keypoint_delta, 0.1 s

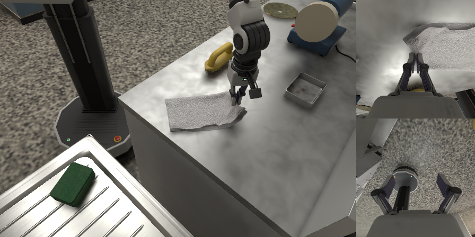R -722 467 281, 0 100 0, -100 0 -4, 96. L 199 514 497, 6 100 1, -99 6 -12, 4. Camera 566, 3 78 63, 100 -3 0

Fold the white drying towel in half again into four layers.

R499500501 L449471493539498504546487506
